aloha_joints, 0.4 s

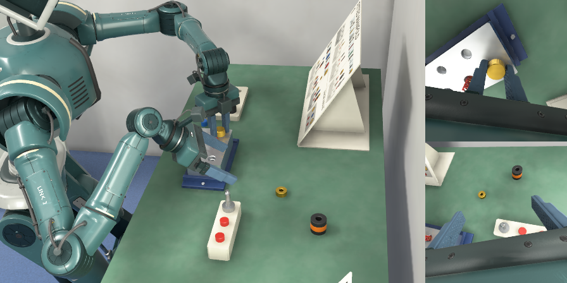R joints 26 54 -13 136 -138 86 39, 467 -265 1035, 76 9 -64, 11 -99 0, 110. L joints 87 15 -90 88 -93 90 -166, 460 11 934, 0 1 -100, 86 51 0, 28. Torso joints 387. Base. Camera 460 -1263 1799, -1 82 -58, 100 -4 -8
[1.520, 0.262, -1.566, 1.534, -1.618, 1.568, -2.901, 0.25, 0.453, 0.946, -0.234, 2.381, -2.402, 1.505, 0.677, 1.00, 0.387, 0.000, 0.000, 0.000]

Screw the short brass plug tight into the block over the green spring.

[1.519, 0.261, -1.566, 1.534, -1.618, 1.570, -2.889, 0.38, 0.453, 0.946, -0.234, 2.381, -2.402, 1.506, 0.677, 1.00, 0.387, 0.000, 0.000, 0.000]
